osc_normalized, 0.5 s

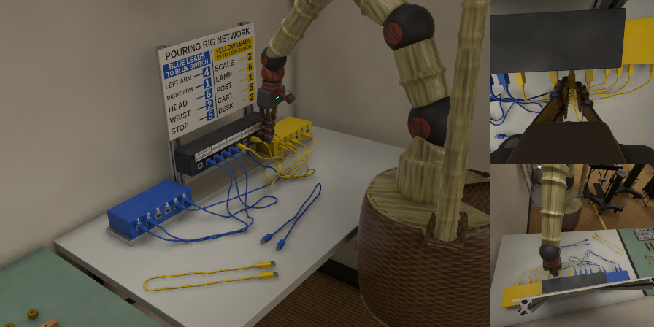R 599 -302 148, 13 -4 -99, -28 -96 0, 14. Base. Camera -66 1212 864, 40 -80 -44, -90 -42 -6

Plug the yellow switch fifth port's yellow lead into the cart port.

[0.046, -0.008, 0.004, 0.003, 0.004, 0.001, 0.88, 0.000, 0.000, 0.000]
